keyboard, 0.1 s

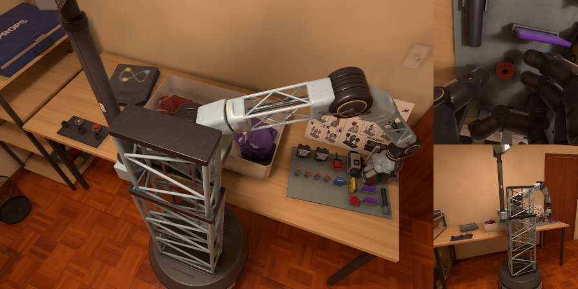R 732 1129 674, 0 100 0, -99 0 12, 40, tips 0 -33 176, 30 30 178, 0 30 178, -30 -25 119. Base. Camera 1181, 0 79 61, 100 0 0

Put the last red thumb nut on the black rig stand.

> f2 x1
